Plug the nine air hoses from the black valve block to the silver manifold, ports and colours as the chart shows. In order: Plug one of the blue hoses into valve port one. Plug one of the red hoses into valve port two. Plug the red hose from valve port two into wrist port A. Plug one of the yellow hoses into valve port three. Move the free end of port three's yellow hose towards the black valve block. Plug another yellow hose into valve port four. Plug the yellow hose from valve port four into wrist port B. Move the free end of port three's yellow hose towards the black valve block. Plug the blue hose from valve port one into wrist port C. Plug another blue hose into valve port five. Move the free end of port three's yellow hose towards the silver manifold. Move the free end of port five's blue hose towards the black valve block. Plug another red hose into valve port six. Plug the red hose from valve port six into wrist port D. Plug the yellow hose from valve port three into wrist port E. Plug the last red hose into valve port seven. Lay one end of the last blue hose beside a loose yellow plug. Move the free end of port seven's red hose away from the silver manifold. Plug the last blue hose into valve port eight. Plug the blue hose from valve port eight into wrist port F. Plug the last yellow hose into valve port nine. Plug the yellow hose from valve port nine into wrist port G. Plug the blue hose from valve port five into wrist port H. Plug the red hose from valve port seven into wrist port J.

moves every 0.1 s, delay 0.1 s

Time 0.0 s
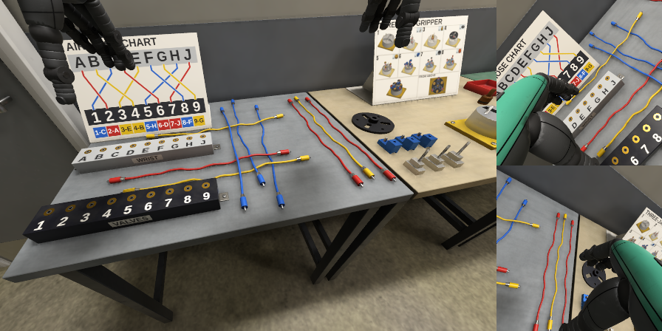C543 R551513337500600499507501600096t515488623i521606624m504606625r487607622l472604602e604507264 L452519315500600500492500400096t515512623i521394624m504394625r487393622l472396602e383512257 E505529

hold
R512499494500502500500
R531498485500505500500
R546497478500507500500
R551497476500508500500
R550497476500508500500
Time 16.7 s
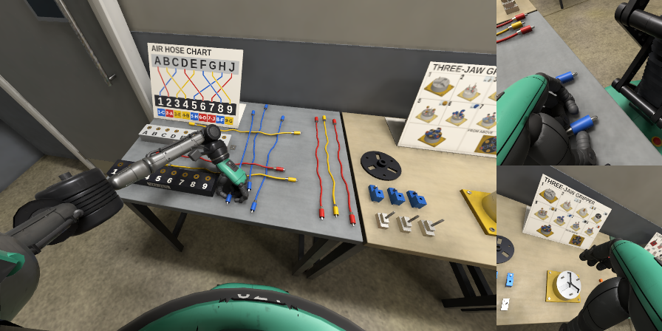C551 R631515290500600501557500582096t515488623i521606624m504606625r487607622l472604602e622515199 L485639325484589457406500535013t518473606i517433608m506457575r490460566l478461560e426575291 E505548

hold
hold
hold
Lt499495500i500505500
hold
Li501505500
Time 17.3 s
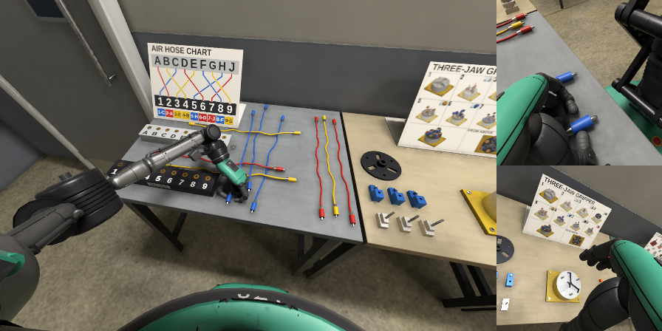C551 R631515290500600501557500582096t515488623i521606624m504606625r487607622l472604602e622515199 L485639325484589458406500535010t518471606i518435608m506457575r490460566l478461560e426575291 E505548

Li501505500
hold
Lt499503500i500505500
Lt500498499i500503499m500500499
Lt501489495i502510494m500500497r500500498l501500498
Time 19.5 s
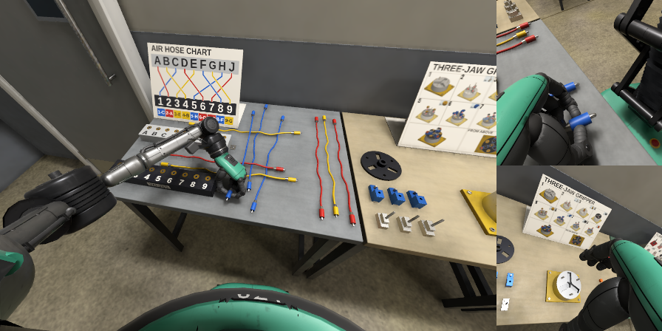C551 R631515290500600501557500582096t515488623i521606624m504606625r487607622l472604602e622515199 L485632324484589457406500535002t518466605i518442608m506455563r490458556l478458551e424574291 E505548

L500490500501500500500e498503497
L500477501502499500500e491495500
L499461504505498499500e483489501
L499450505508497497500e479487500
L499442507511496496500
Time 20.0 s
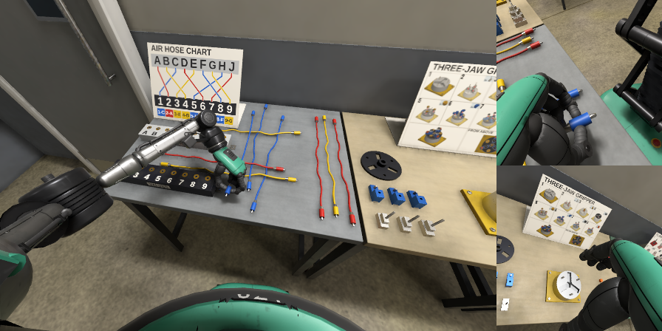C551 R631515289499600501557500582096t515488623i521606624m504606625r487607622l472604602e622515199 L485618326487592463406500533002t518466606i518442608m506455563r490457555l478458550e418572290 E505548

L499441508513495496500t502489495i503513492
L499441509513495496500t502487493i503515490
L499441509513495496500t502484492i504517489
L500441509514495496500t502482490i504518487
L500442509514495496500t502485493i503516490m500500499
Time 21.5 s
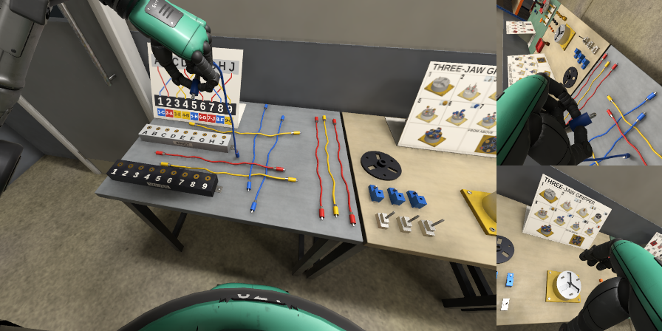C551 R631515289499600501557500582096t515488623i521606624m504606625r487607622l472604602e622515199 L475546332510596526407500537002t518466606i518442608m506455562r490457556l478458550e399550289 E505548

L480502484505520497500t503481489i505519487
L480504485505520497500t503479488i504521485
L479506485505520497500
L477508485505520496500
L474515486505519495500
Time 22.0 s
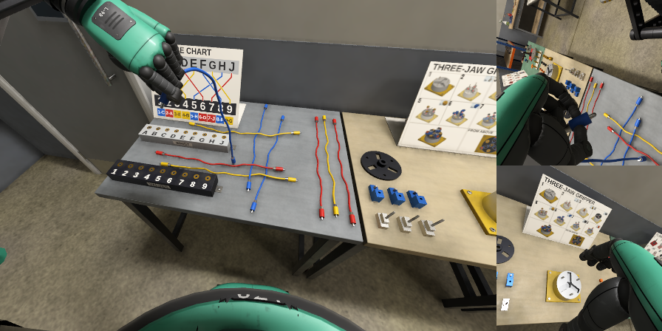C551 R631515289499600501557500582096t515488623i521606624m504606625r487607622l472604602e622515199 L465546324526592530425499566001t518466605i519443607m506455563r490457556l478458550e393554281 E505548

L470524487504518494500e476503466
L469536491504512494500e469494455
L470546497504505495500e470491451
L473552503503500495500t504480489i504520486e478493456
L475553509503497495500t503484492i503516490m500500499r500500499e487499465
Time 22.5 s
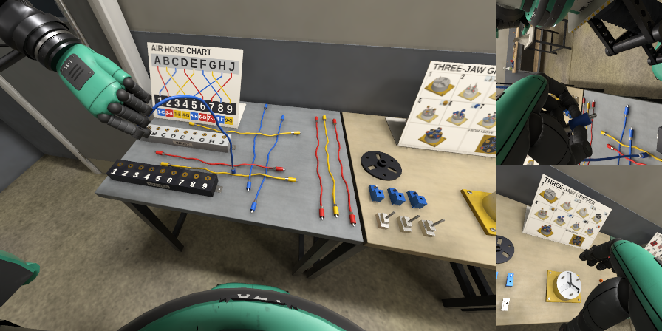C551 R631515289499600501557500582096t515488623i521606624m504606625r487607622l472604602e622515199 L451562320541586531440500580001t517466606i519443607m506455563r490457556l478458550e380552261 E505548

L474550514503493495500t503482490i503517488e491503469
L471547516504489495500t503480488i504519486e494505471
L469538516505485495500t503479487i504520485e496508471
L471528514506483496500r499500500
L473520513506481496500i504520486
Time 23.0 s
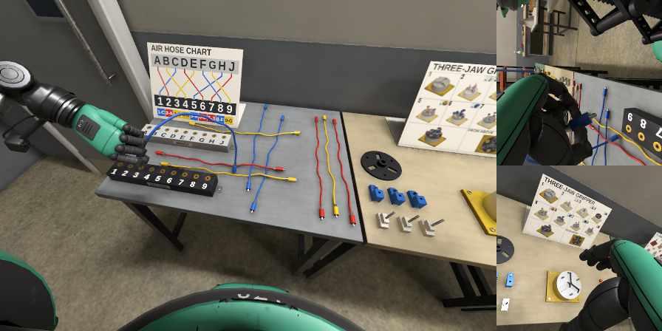C551 R631515289499600501557500582096t515488623i521606624m504606625r487607622l472604602e622515199 L436586328541578546425500566001t518466605i519443607m506455562r490457555l478458550e377556246 E505548

L475515513506480496500
L475513512506480496500
L475511512506481497500
L475509512507481497500
L475508513507480498500e510515479
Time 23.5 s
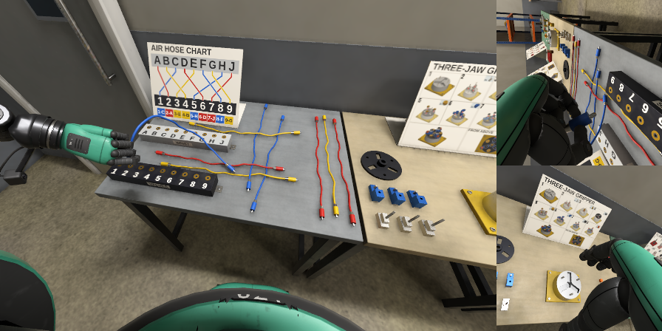C551 R631515289499600501557500582096t515488623i521606624m504606625r487607622l472604602e622515199 L422592335527570566407500538001t518466606i519443607m506455562r489457555l478458550e382568234 E505548

L475509513507480498500e510513480
L475508512507480499500
L475509512507481499500
L476508513508481499500t503480488i504519486
L476509513508481500500i504519487
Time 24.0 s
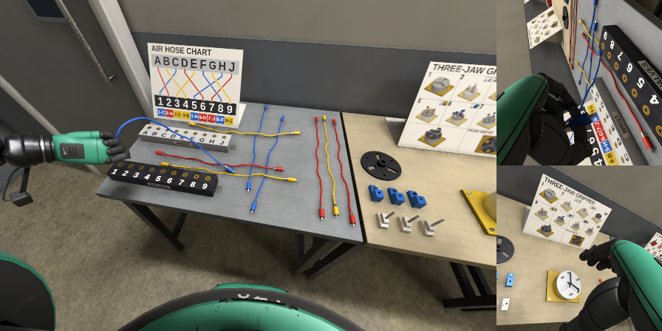C551 R631515290500600501557500582096t515488623i521606624m504606625r487607622l472604602e622515199 L409596342504560580400500505001t518466606i519443607m506455562r489457555l478458550e388575225 E505548

L476509513508480501500i504520486
L475510513508480501500
L475511514507481501500
L473516518507481501500e508509500
L471522522507483502500
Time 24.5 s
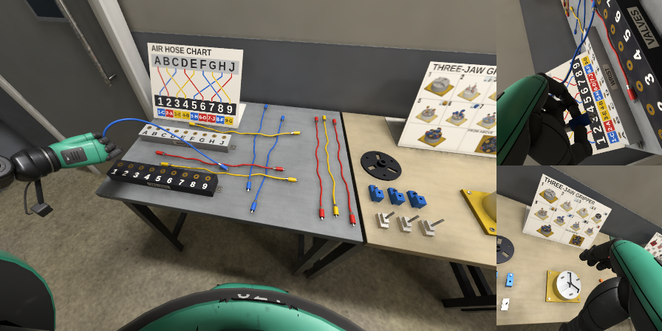C551 R631515290500600501557500582096t515488623i521606624m504606625r487607622l472604602e622515199 L394602349476550583404500472001t518466606i519443607m506455562r489457555l478458550e393581222 E505548

L476528522505487502500
L485529519
L495520512501497501500
L499509505
L501501501500500500500
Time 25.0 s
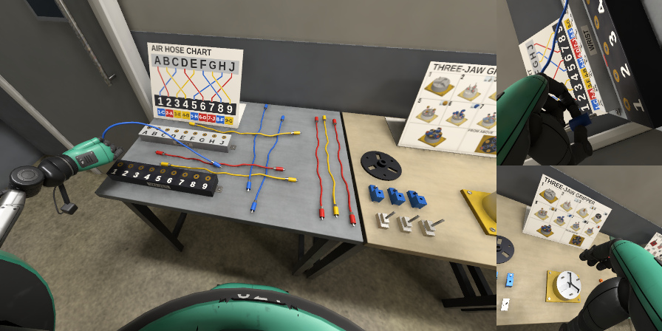C551 R631515289500600501557500582096t515488623i521606624m504606625r487607622l472604602e622515199 L387612356464545582408500460001t518466606i519443607m506455562r489457555l478458550e397585227 E505548

Lt503484492i503516490
Lt502489494i502512493m500499499r500499499l500499499
Lt502492496i501509495
Ll501500500
Lm500500501l501501501
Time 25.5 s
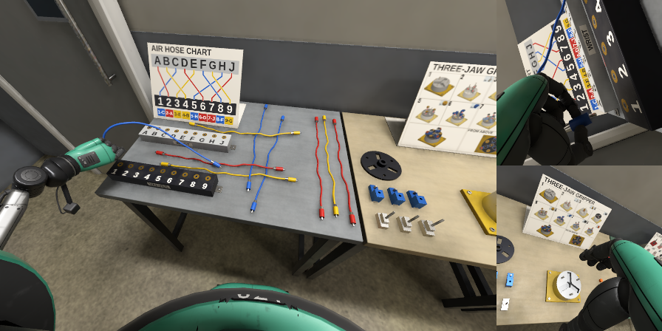C551 R631515290500600501557500582096t515488623i521606624m504606625r487607622l472604602e622515199 L387612356465546582408500460003t518466606i518442607m506454561r490456555l478457550e396585227 E505548

Lr500501501
hold
hold
hold
hold
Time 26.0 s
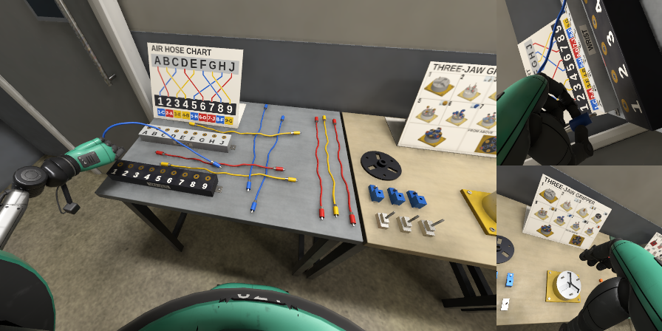C551 R631515289500600501557500582096t515488623i521606624m504606625r487607622l472604602e622515199 L387612356465546582408500460003t519466606i518442607m506454562r490457556l478458551e396585228 E505548

hold
hold
hold
hold
hold
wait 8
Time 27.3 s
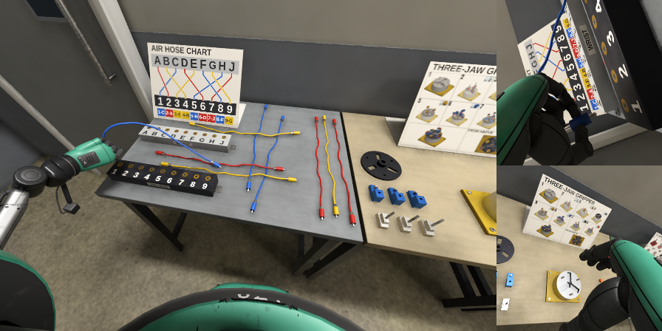C551 R631515289500600501557500582096t515488623i521606624m504606625r487607622l472604602e622515199 L387612356465546582408500460003t519466606i518442608m506454562r490457556l478458551e396585228 E505548

hold
hold
hold
hold
hold
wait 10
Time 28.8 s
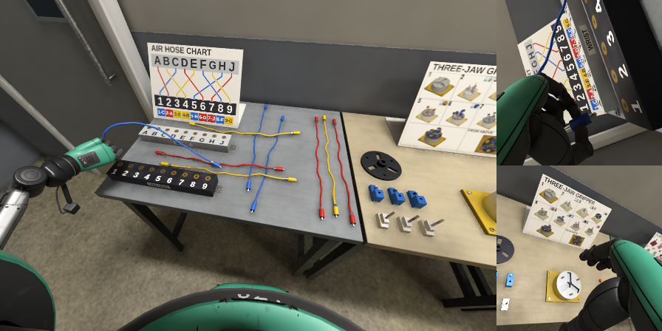C551 R631515289500600501557500582096t515488623i521606624m504606625r487607622l472604602e622515199 L387612356465546582408500460003t519466606i518442608m506454562r490457556l478458551e396585228 E505548

hold
hold
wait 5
Lt500491496i502510494
hold
hold
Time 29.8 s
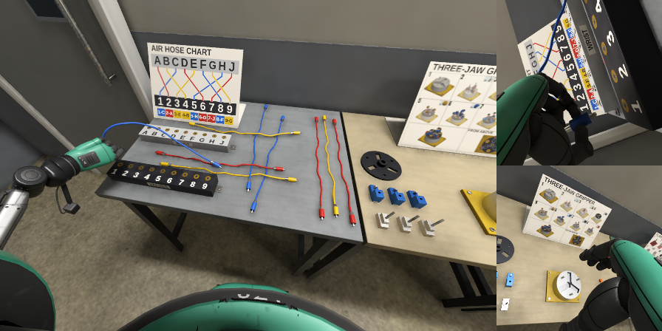C551 R631515289500600501557500582096t515488623i521606624m504606625r487607622l472604602e622515199 L387612356465546582408500460003t518466606i518442607m506454562r490457556l478458551e396585228 E505548

hold
hold
hold
hold
hold
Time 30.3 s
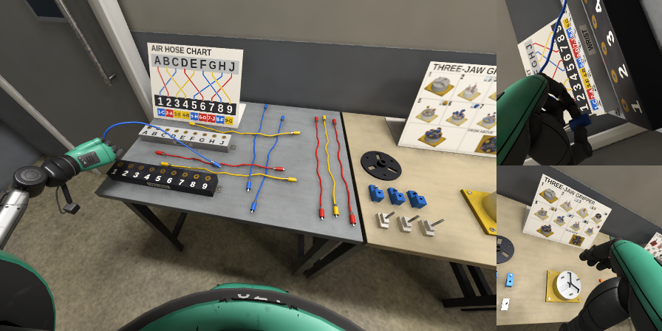C551 R631515289500600501557500582096t515488623i521606624m504606625r487607622l472604602e622515199 L387612356465546582408500460003t517466606i518442607m506454562r490457556l478458551e396585228 E505548

hold
hold
hold
hold
hold
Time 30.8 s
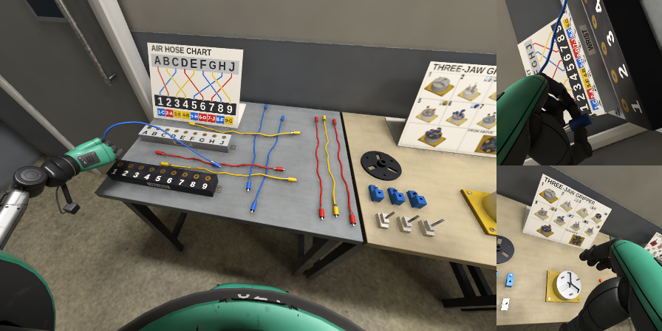C551 R631515289500600501557500582096t515488623i521606624m504606625r487607622l472604602e622515199 L387612356465546582408500460003t517466606i518442607m506454562r490457556l478458551e396585228 E505548

hold
hold
hold
hold
hold
hold
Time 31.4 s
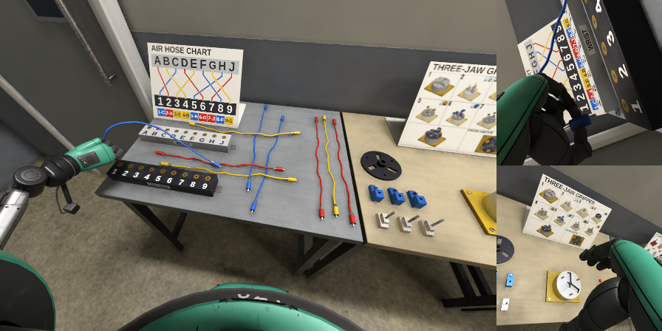C551 R631515289500600501557500582096t515488623i521606624m504606625r487607622l472604602e622515199 L387612356465546582408500460003t517466606i518442607m506454562r490457556l478458551e396585228 E505548

hold
hold
hold
hold
hold
hold
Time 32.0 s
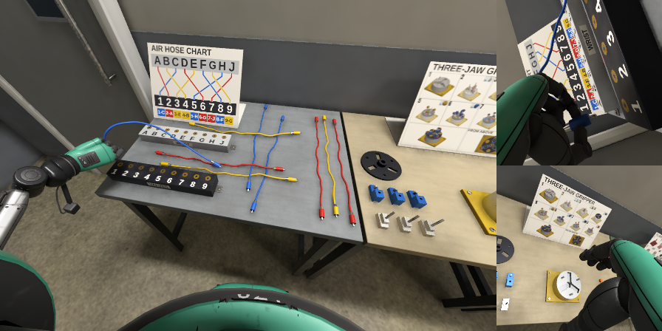C551 R631515289500600501557500582096t515488623i521606624m504606625r487607622l472604602e622515199 L387612356465546582408500460003t517466606i518442607m506454562r490457556l478458551e396585228 E505548

hold
hold
hold
hold
hold
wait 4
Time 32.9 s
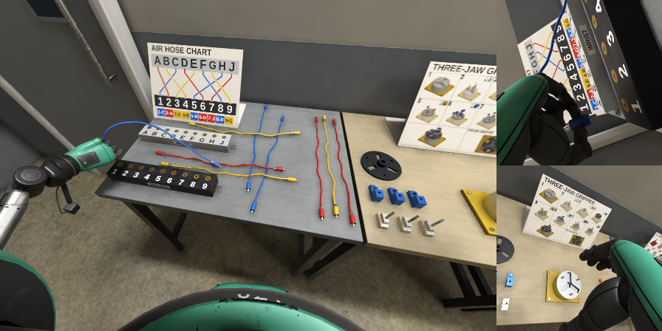C551 R631515289500600501557500582096t515488623i521606624m504606625r487607622l472604602e622515199 L387612356465546582408500460003t517466606i518442607m506454562r490457556l478458551e396585228 E505548

hold
hold
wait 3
Lt503491495i502510495
hold
hold
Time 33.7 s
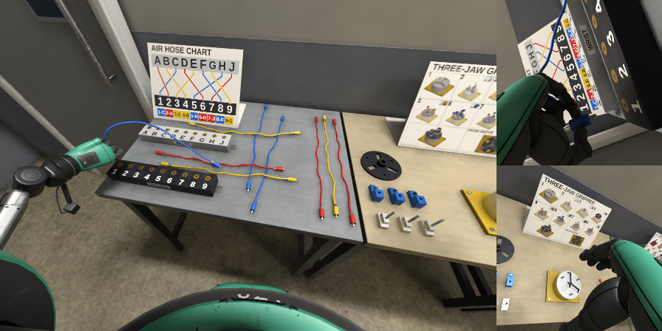C551 R631515289500600501557500582096t515488623i521606624m504606625r487607622l472604602e622515199 L387612356465546582408500460003t518466606i519442607m506454562r490457556l478458551e396585228 E505548

hold
hold
hold
hold
hold
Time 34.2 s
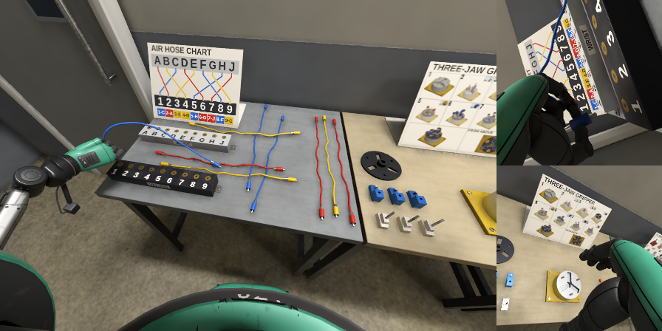C551 R631515289500600501557500582096t515488623i521606624m504606625r487607622l472604602e622515199 L387612356465546582408500460003t519466606i519442608m506454562r490457556l478458551e396585228 E505548

hold
hold
hold
hold
hold
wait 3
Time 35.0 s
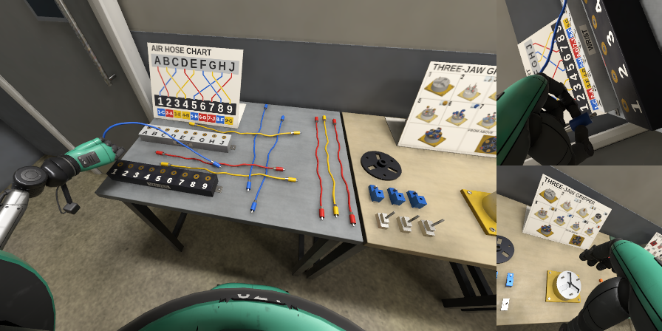C551 R631515289500600501557500582096t515488623i521606624m504606625r487607622l472604602e622515199 L387612356465546582408500460003t519466606i519442608m506454562r490457556l478458551e396585228 E505548

hold
hold
hold
hold
hold
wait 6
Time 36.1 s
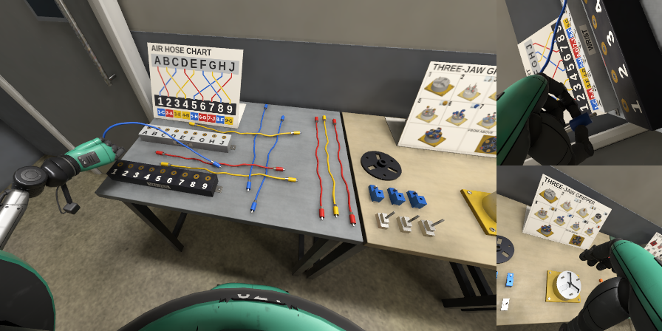C551 R631515289500600501557500582096t515488623i521606624m504606625r487607622l472604602e622515199 L387612356465546582408500460003t519466606i519442608m506454562r490457556l478458551e396585228 E505548

hold
Lt500491496
hold
hold
hold
hold
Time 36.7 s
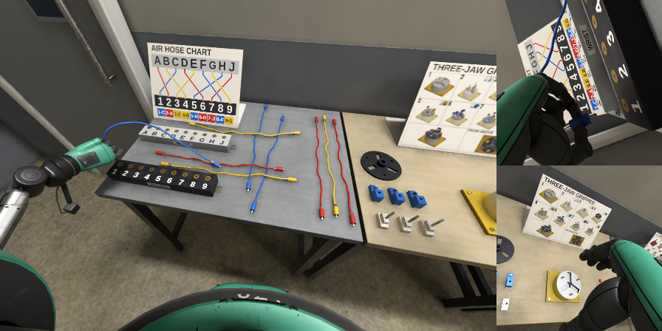C551 R631515289500600501557500582096t515488623i521606624m504606625r487607622l472604602e622515199 L387612356465546582408500460003t518466606i519442608m506454562r490457556l478458551e396585228 E505548

hold
hold
hold
hold
hold
hold
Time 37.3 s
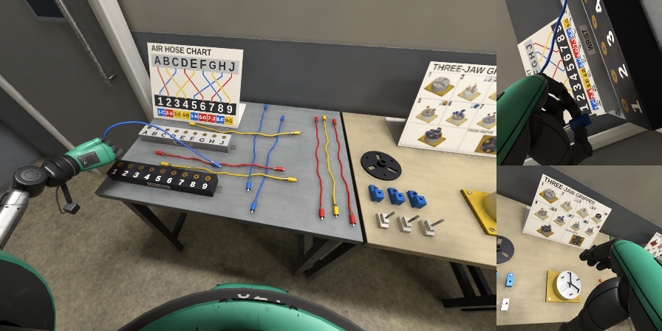C551 R631515289500600501557500582096t515488623i521606624m504606625r487607622l472604602e622515199 L387612356465546582408500460003t518466606i519442608m506454562r490457556l478458551e396585228 E505548

hold
hold
hold
hold
hold
hold
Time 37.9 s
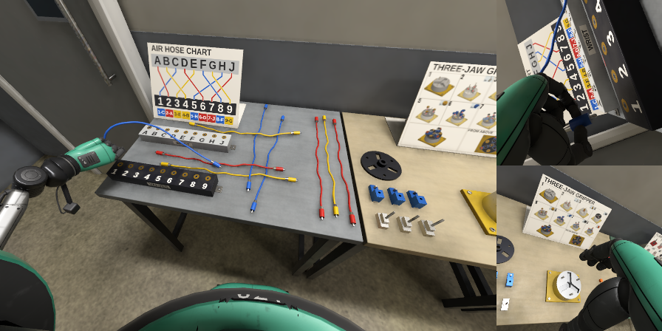C551 R631515289500600501557500582096t515488623i521606624m504606625r487607622l472604602e622515199 L387612356465546582408500460003t518466606i519442608m506454562r490457556l478458551e396585228 E505548

hold
hold
hold
hold
hold
hold
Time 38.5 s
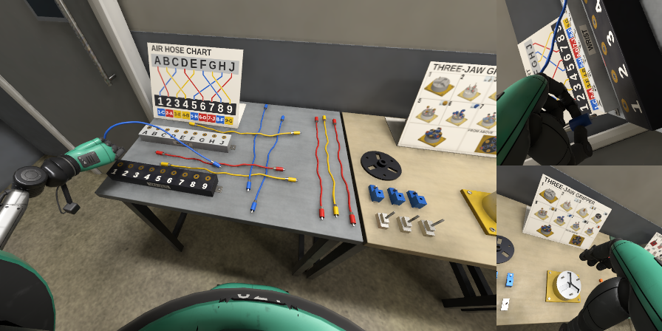C551 R631515289500600501557500582096t515488623i521606624m504606625r487607622l472604602e622515199 L387612356465546582408500460003t518466606i519442608m506454562r490457556l478458551e396585228 E505548

hold
hold
hold
hold
hold
hold
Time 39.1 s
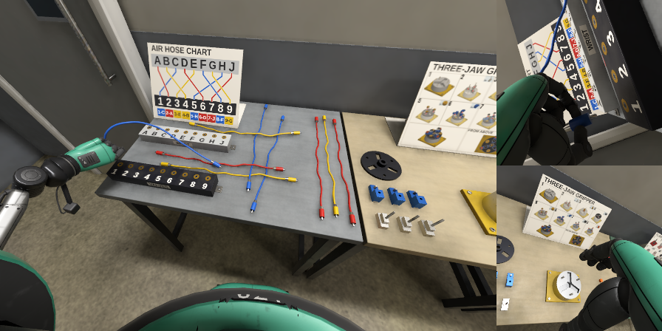C551 R631515289500600501557500582096t515488623i521606624m504606625r487607622l472604602e622515199 L387612356465546582408500460003t518466606i519442608m506454562r490457556l478458551e396585228 E505548

hold
hold
hold
hold
hold
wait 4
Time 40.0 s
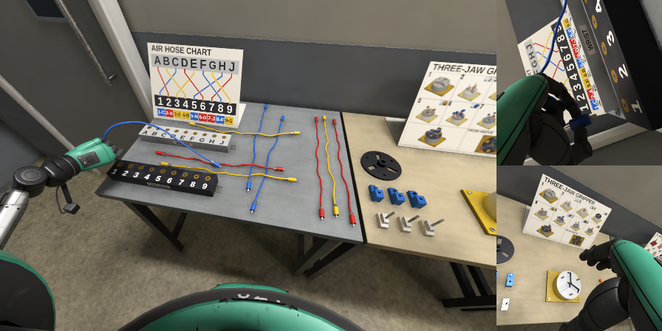C551 R631515289500600501557500582096t515488623i521606624m504606625r487607622l472604602e622515199 L387612356465546582408500460003t518466606i519442608m506454562r490457556l478458551e396585228 E505548

hold
hold
hold
hold
hold
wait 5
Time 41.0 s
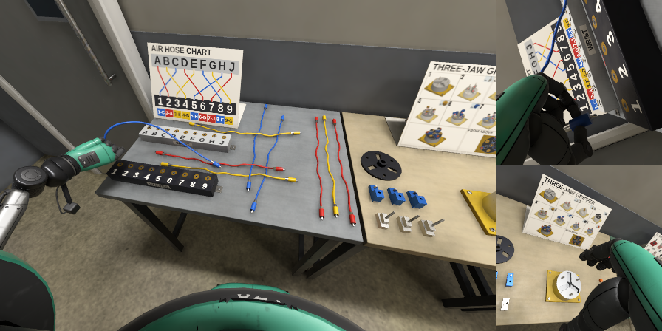C551 R631515289500600501557500582096t515488623i521606624m504606625r487607622l472604602e622515199 L387612356465546582408500460003t518466606i519442608m506454562r490457556l478458551e396585228 E505548

hold
L500507499507500501500
L500514499515500502500
L500519498518500502500t502490495i502511493
L500516499518500502500t503491496i502510494
L501511500512499502500
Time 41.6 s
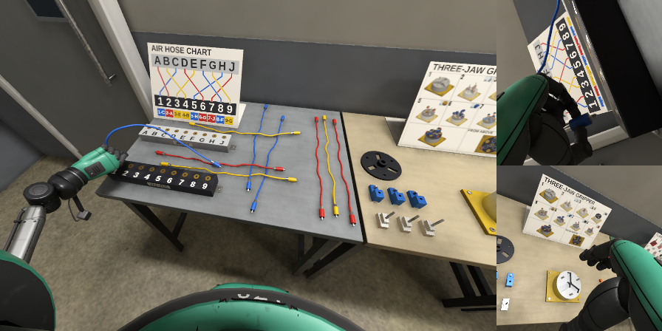C551 R631515289500600501557500582096t515488623i521606624m504606625r487607622l472604602e622515199 L387618356464524590408507461003t518466606i519442607m506454562r490457556l478458551e411595228 E505548

Lt502491496
hold
hold
hold
hold
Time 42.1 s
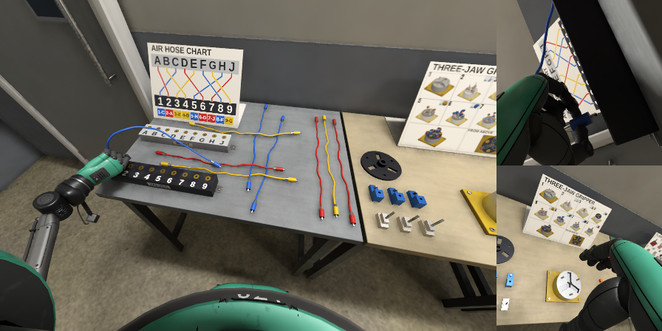C551 R631515290500600501557500582096t515488623i521606624m504606625r487607622l472604602e622515199 L387619356463522590408507461003t519466606i519442608m506454562r490457556l478458551e414597229 E505548

hold
hold
hold
hold
hold
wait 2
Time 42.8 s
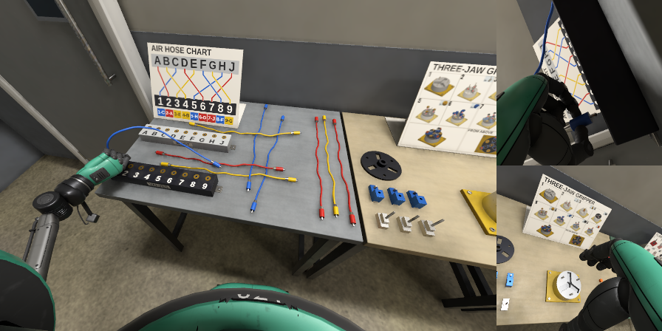C551 R631515289500600501557500582096t515488623i521606624m504606625r487607622l472604602e622515199 L387619356463522590408507461003t519466606i519442607m506454562r490457556l478458551e414597229 E505548

hold
hold
hold
hold
hold
hold
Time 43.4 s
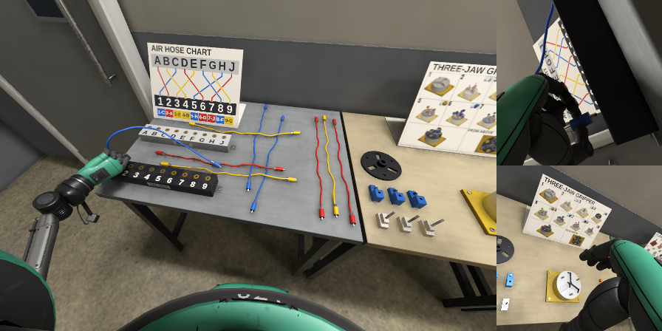C551 R631515289500600501557500582096t515488623i521606624m504606625r487607622l472604602e622515199 L387619356463522590408507461003t519466606i519442607m506454562r490457556l478458551e414597229 E505548

hold
hold
hold
L500502500499500503500
L500505499499500505500
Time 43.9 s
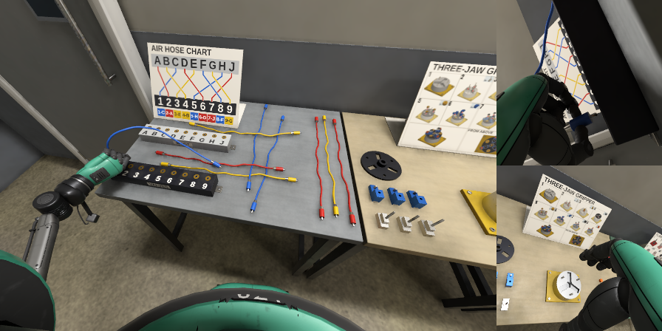C551 R631515289500600501557500582096t515488623i521606624m504606625r487607622l472604602e622515199 L387619356463522590408505461003t519466606i519442607m506454562r490457556l478458551e414597229 E505548

L500507499
L501507500
L500505501
L500505500
hold
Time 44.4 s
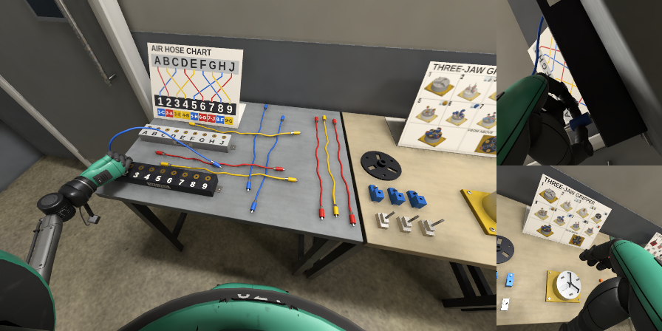C551 R631515290499600501557500582096t515488623i521606624m504606625r487607622l472604602e622515199 L387622356462521590408502461003t518466606i519442607m506454562r490457556l478458551e415598229 E505548

Lt502488494i502512493
Lt502486493i502514492
L499503500t502484491i502516490
Lt503482490i501518488
Lt504480488i503520486
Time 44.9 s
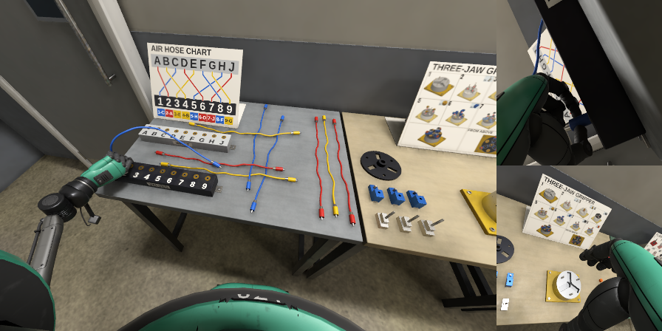C551 R631515290499600501557500582096t515488623i521606624m504606625r487607622l472604602e622515199 L387622356462521590408502461002t518466606i519442607m506454562r490457556l478458551e415598229 E505548

Lt504479487
hold
hold
L499504499
L498507499
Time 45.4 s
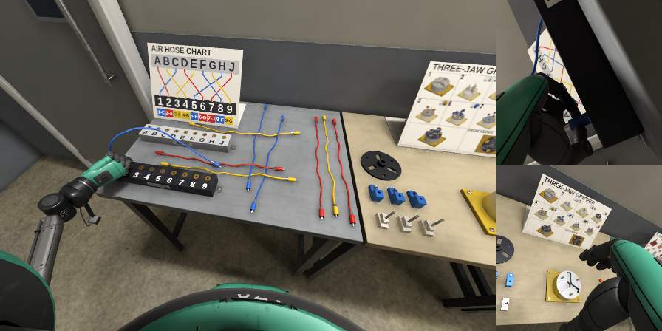C551 R631515290499600501557500582096t515488623i521606624m504606625r487607622l472604602e622515199 L387622356462521590408502461001t518465605i519442607m506454562r490457556l478458551e415598229 E505548

L498509499
L497511499
L496512499
L495512499
L495512498
